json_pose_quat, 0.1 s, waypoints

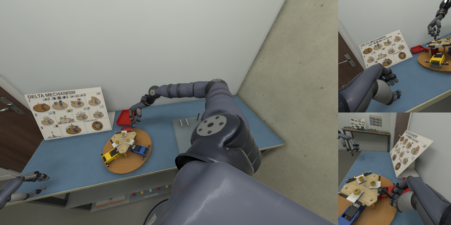R 516 -315 132, -15 44 -89, 95 32 0, 2, tips 15 40 125, 24 56 126, 7 56 126, -9 40 59, -20 38 54. L 613 143 101, -1 -47 -88, -68 65 -34, 20, tips 15 -30 124, 21 -64 126, 4 -64 125, -12 -65 122, -27 -67 110. Base. Head -55 46. Camera 96 -67 665, 40 -57 -72, -82 -57 0
{"right": {"position": [0.516, -0.315, 0.132], "rotation": [0.195, -0.568, -0.787, -0.138], "gripper": 0.002, "thumb": [0.015, 0.040, 0.125], "index": [0.024, 0.056, 0.126], "middle": [0.007, 0.056, 0.126], "ring": [-0.009, 0.040, 0.059], "little": [-0.020, 0.038, 0.054]}, "left": {"position": [0.613, 0.143, 0.101], "rotation": [0.090, 0.352, -0.904, 0.223], "gripper": 0.020, "thumb": [0.015, -0.030, 0.124], "index": [0.021, -0.064, 0.126], "middle": [0.004, -0.064, 0.125], "ring": [-0.012, -0.065, 0.122], "little": [-0.027, -0.067, 0.110]}, "base": [0.000, 0.000, 0.000], "head": [-0.968, 0.798]}

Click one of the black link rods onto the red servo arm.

{"right": {"position": [0.543, -0.287, 0.132], "rotation": [0.224, -0.502, -0.825, -0.133], "gripper": 0.000, "thumb": [0.016, 0.051, 0.121], "index": [0.023, 0.051, 0.123], "middle": [0.006, 0.051, 0.124], "ring": [-0.010, 0.040, 0.059], "little": [-0.020, 0.039, 0.053]}, "left": {"position": [0.612, 0.144, 0.102], "rotation": [0.090, 0.353, -0.904, 0.225], "gripper": 0.019, "middle": [0.004, -0.063, 0.125], "ring": [-0.012, -0.066, 0.122], "little": [-0.027, -0.068, 0.110]}, "base": [0.000, 0.000, 0.001], "head": [-0.960, 0.799]}
